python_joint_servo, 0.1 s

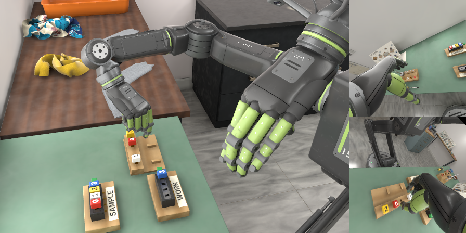R joints 110 68 -109 67 132 -106 -110, 413 -447 92, 2 1 -100, -39 92 0, 24, tips 15 20 124, 15 74 126, 6 44 74, -10 40 66, -22 39 60. L joints 126 8 -75 84 88 -105 75, 425 -40 344, 0 0 -100, -100 0 0, 96, tips 15 12 123, 21 -106 124, 4 -106 125, -13 -107 122, -28 -104 102. Torso joints 255. Base. Camera 731 193 649, -46 -67 -59, -83 56 1
right.servo_j([1.919, 1.185, -1.903, 1.167, 2.304, -1.849, -1.921])
right.gripper.move(0.024)
right.move_thumb(0.015, 0.020, 0.124)
right.move_index(0.015, 0.074, 0.126)
right.move_middle(0.006, 0.044, 0.074)
right.move_ring(-0.010, 0.040, 0.066)
right.move_little(-0.022, 0.039, 0.060)
left.servo_j([2.203, 0.146, -1.300, 1.469, 1.528, -1.836, 1.315])
left.gripper.move(0.096)
left.move_thumb(0.015, 0.012, 0.123)
left.move_index(0.021, -0.106, 0.124)
left.move_middle(0.004, -0.106, 0.125)
left.move_ring(-0.013, -0.107, 0.122)
left.move_little(-0.028, -0.104, 0.102)
torso.move(0.255)
base.move(0.000, 0.000, 0.000)

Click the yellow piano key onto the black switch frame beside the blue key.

right.servo_j([1.932, 1.096, -1.983, 1.058, 2.261, -1.988, -2.211])
right.move_index(0.014, 0.074, 0.126)
right.move_little(-0.022, 0.040, 0.059)
left.servo_j([2.204, 0.147, -1.300, 1.470, 1.529, -1.837, 1.316])
